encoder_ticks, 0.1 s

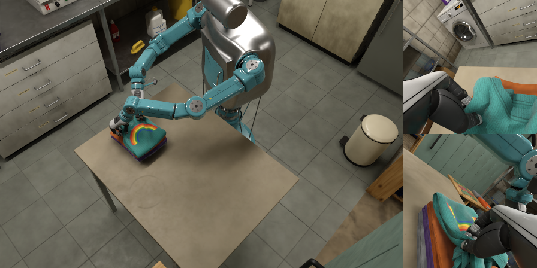R joints 59 18 -56 83 67 -46 -20, 563 40 95, 15 31 -94, 41 85 34, 0, tips 16 47 123, 21 63 125, 5 62 124. L joints 80 9 -65 47 54 -65 18, 678 93 94, -13 4 -99, -95 29 14, 2, tips 15 -32 125, 22 -48 125, 7 -50 126. Torso joints 284. Base. Camera 766 1062 1381, -27 -51 -82, -90 44 2
2718,2256,1406,2996,2811,1526,1821,0,16,47,123,21,63,125,5,62,124,2963,2149,1306,2580,2659,1306,2254,2,15,-32,125,22,-48,125,7,-50,126,284,0,0,2048

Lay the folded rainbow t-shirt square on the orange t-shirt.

2723,2256,1403,2991,2819,1514,1817,1,19,72,110,20,45,118,5,54,122,2966,2138,1306,2556,2657,1313,2250,0,18,-66,111,19,-27,114,5,-38,119,284,0,0,2048
